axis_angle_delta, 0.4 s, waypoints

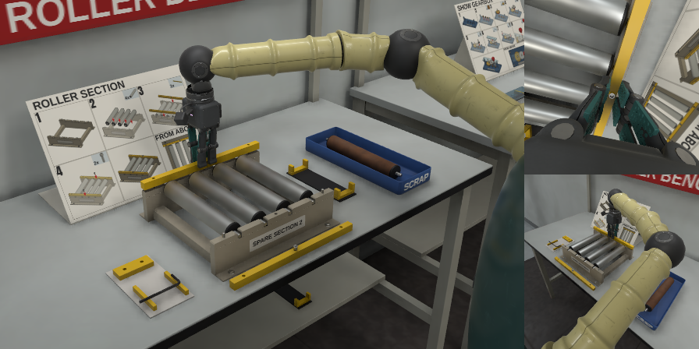R 894 -3 116, 0 0 -100, 98 -20 0, 15. Camera -59 959 783, 55 -69 -47, -78 -62 -1

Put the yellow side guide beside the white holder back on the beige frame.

position: 0.0 0.1 -0.8; rotation: 0.73 0.30 0.61 0.1; gripper: 0.0
